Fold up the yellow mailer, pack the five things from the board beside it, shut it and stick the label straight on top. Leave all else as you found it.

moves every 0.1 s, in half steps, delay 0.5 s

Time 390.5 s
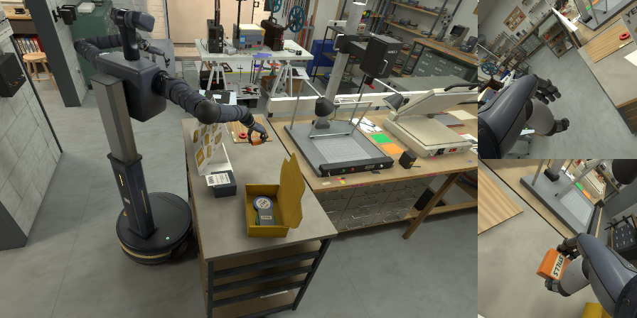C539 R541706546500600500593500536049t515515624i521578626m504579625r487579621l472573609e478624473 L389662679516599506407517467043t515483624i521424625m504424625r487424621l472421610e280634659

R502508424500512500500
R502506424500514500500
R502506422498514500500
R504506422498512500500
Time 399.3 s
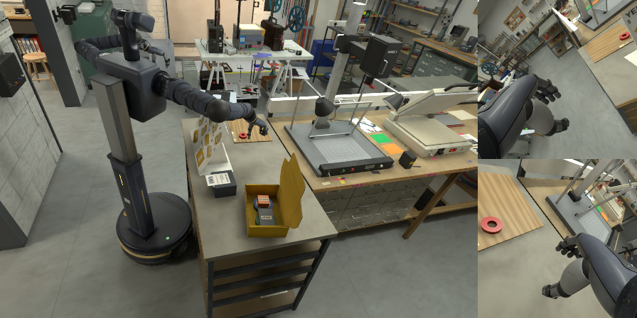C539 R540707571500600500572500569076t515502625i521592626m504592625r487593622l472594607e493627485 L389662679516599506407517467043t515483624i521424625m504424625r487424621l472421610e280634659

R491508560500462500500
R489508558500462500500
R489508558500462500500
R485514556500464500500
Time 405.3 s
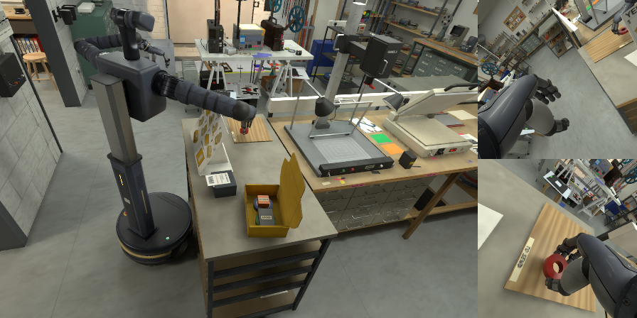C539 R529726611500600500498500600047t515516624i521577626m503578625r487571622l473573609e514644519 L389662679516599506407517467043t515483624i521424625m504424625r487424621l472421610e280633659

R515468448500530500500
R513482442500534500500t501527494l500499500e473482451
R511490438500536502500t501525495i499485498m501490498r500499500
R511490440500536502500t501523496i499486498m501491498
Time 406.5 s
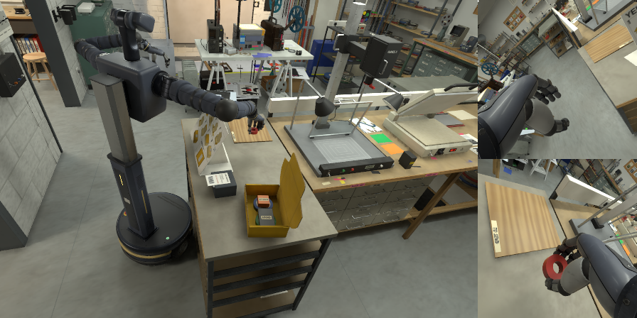C539 R539709578500600500560500580047t515515624i521576626m504578625r488570622l473572609e498629489 L389662679516599506407517467043t515483624i521424625m504424625r487424621l472421610e280634659

R511494440498536500500r500499500e471500475
R509496438500532500500
R506500432500524500500t501523496r500499500
R502504426500518500500
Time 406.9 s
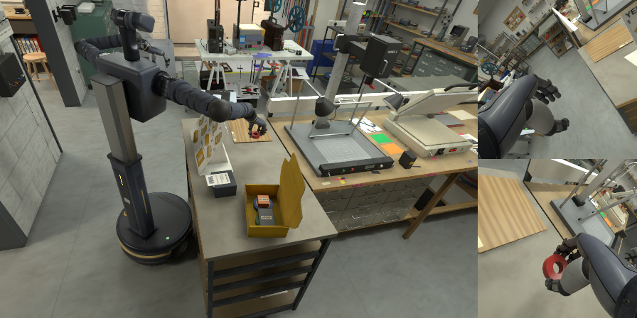C539 R541707565500600500580499560046t515516624i521576626m504578625r487571622l473572609e491626482 L389662679516599506407517467043t515483624i521424625m504424625r487424621l472421610e280634659

R500506424500516500500
R498506424500514500500t501522496i499488498
R496504424498512500500e455488477
R496504426498512502500t501520496m501492498
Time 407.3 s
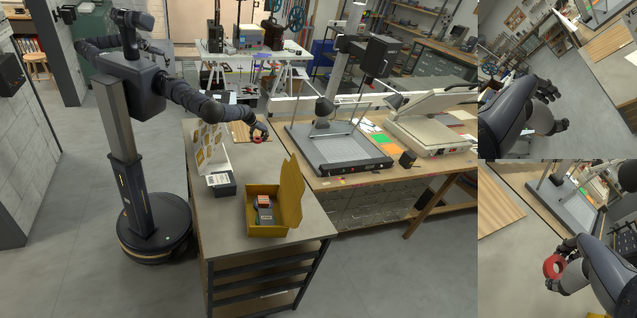C539 R544706549500600500592500538046t515516624i521576626m504578625r487570622l473572609e484625477 L389662679516599506407517467043t515483624i521424625m504424625r487424621l472421610e280633659

R498504428500514500500
R498504426500514500500
R498504426500512500500t501521496
R498506424500512500500
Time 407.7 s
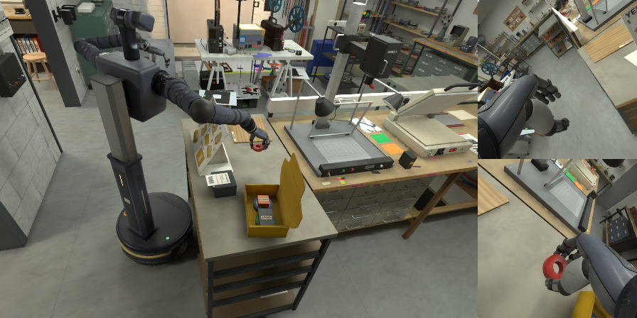C539 R543707534500600500596500529046t515516624i521576626m504578625r487570622l473572609e474622471 L389662679516599506407517467043t515483624i521424625m504424625r487424621l472421610e280634659

R498508422500514500500t501522496m501491498
R500506422500512500500e474488495
R502504424500510500500
R506502424500508500500
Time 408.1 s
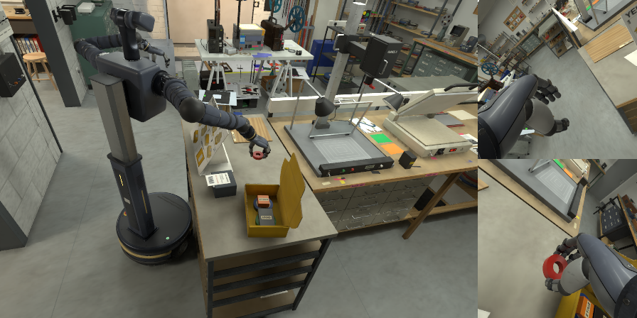C539 R543708518500600500598500520046t515516624i521576626m504578625r487570622l473572609e466619468 L389662679516599506407517467043t515483624i521424625m504424625r487424621l472421610e280634659

R508504426
R508506428498502500500
R508506430
R510504426500502500500e573434562
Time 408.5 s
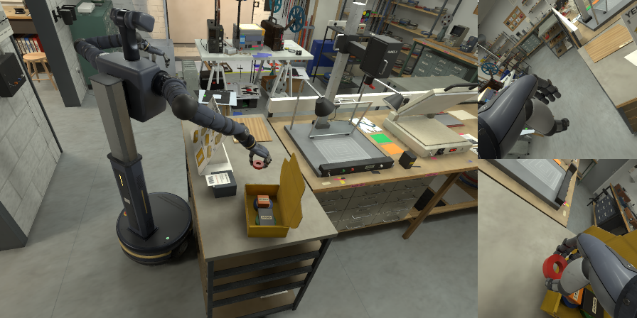C539 R543710502500600500599500511046t515516624i521576626m504578625r487570622l473572609e461615467 L389662679516599506407517467043t515483624i521424625m504424625r487424621l472421610e280634659

R510502424500504500500e588444572
R508504426
R510504426
R508504426500502500500
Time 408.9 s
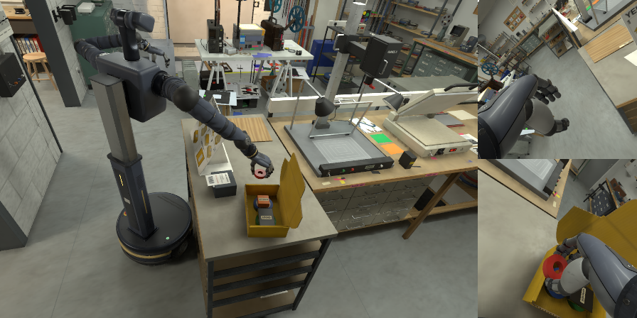C539 R544711486500600500600500509046t515516624i521576626m504578625r487570622l473572609e466606472 L389662679516599506407517467043t515483624i521424625m504424625r487424621l472421610e280634659

R508502424
R510502426
R508506428498502500500
R506514434498504500500
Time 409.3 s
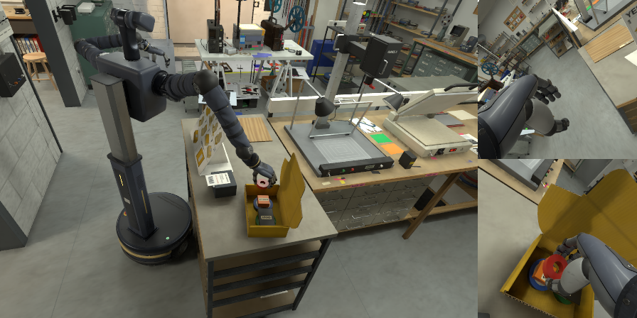C539 R547712467500600500600500507046t515516624i521576626m504578625r487570622l473572609e482599485 L389662679516599506407517467043t515483624i521424625m504424625r487424621l472421610e280634659

R507526446
R509534462
R509532476
R508522488
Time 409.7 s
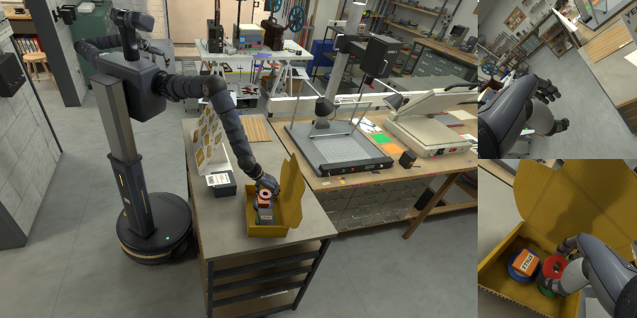C539 R549713453500600500600500506046t515516624i521576626m504578625r487570622l473572609e489606487 L389662679516599506407517467043t515483624i521424625m504424625r487424621l472421610e280634659

R504510496
hold
hold
hold
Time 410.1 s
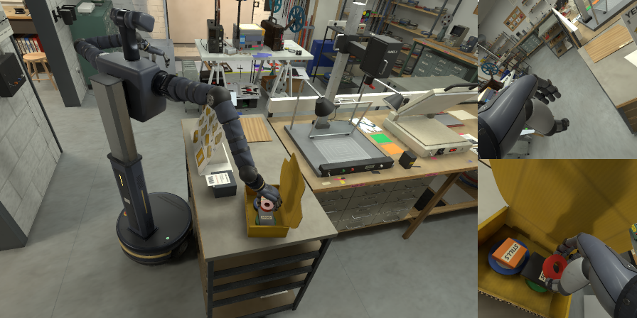C539 R551720444499600500600501505046t515516624i521576626m504578625r487570622l473572609e493617486 L389662679516599506407517467043t515483624i521424625m504424625r487424621l472421610e280634659

hold
R502504500
R502510502e488508486
R502516506502498500500e461512463
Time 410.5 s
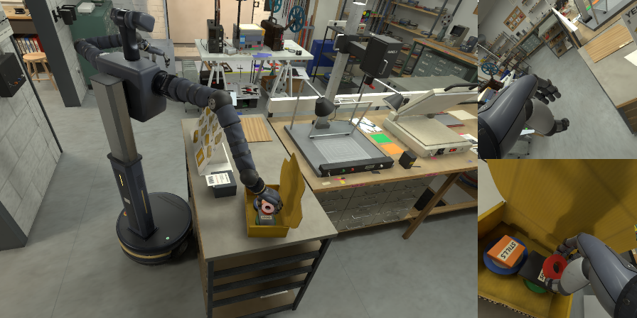C539 R551720444500600500600500505046t515516624i521576626m504578625r487570622l473572609e493619486 L389662679516599506407517467043t515483624i521424625m504424625r487424621l472421610e280634659

R500522500e443522445
R500526496e451530455
R500530498e465536469
R502530502e471536477
